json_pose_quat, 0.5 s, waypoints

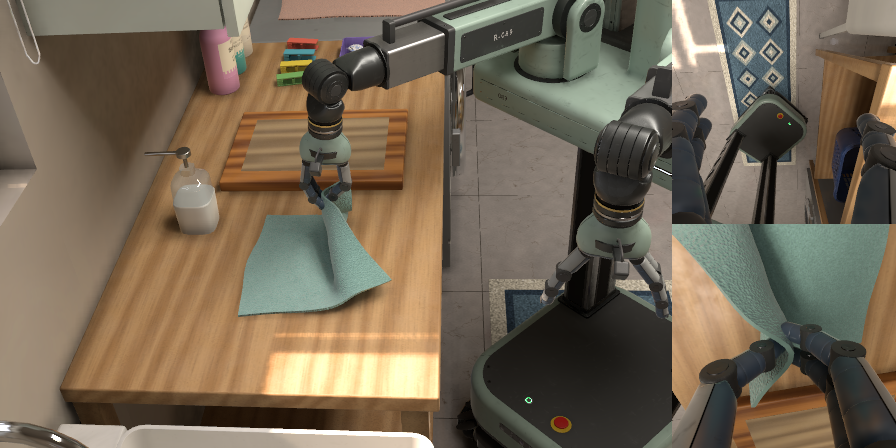R 591 -245 103, 6 -8 -100, 66 -75 10, 0, tips 0 -5 146, 12 4 147, -12 4 147. L 541 323 206, 0 0 -100, 64 -77 0, 126, tips 0 75 145, 12 -74 147, -12 -74 147. Camera 1302 800 1051, -45 -64 -62, -77 63 -9
{"right": {"position": [0.591, -0.245, 0.103], "rotation": [0.046, 0.935, 0.351, 0.016], "gripper": 0.000, "thumb": [0.000, -0.005, 0.146], "index": [0.012, 0.004, 0.147], "middle": [-0.012, 0.004, 0.147]}, "left": {"position": [0.541, 0.323, 0.206], "rotation": [0.000, 0.940, 0.342, 0.000], "gripper": 0.126, "thumb": [0.000, 0.075, 0.145], "index": [0.012, -0.074, 0.147], "middle": [-0.012, -0.074, 0.147]}}

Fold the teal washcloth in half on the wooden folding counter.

{"right": {"position": [0.598, -0.255, 0.104], "rotation": [0.035, 0.935, 0.351, 0.013], "thumb": [0.000, 0.024, 0.126], "index": [0.012, -0.019, 0.133], "middle": [-0.012, -0.019, 0.134]}}
